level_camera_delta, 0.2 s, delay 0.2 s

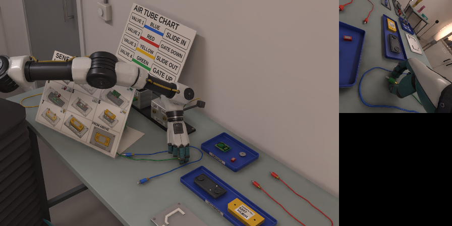R 81 984 1224, 3 100 0, 17 0 -98, 27, tips 15 25 124, 24 67 125, 6 67 125, -10 40 66, -21 39 59. Base. Camera 1858, 2 54 84, 100 -4 0

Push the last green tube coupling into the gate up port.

R500500500500500500490t500505500i500495500m500495500r500500500l500501500 B500500500
